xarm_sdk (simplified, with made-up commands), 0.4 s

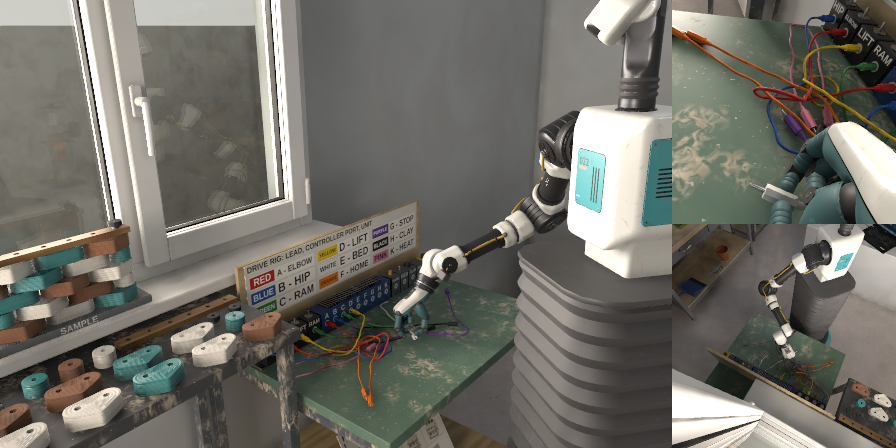R 306 -375 19, -6 31 -95, 100 1 -6, 0, tips 18 34 106, 19 55 108, 6 44 65, -9 40 57, -21 40 52. Base. Camera 685 920 783, -13 -94 -30, -99 15 -4
arm.set_servo_cartesian([305.9, -375.4, 19.0, -176.6, -18.0, 89.4])
arm.set_gripper_position(0)
arm.move_thumb(17.9, 34.5, 106.2)
arm.move_index(18.7, 54.9, 108.0)
arm.move_middle(6.4, 43.7, 64.6)
arm.move_ring(-9.4, 40.5, 57.2)
arm.move_little(-21.3, 40.2, 52.2)
base.move(0.0, 0.0, 0.0)

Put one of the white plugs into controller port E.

arm.set_servo_cartesian([313.5, -392.4, 32.8, -162.4, -21.7, 62.7])
arm.move_thumb(20.8, 56.7, 91.8)
arm.move_index(24.0, 32.9, 91.4)
arm.move_middle(6.5, 44.7, 62.6)
arm.move_ring(-10.4, 41.5, 56.2)
arm.move_little(-21.2, 40.5, 51.3)
base.move(0.2, -0.1, 0.0)
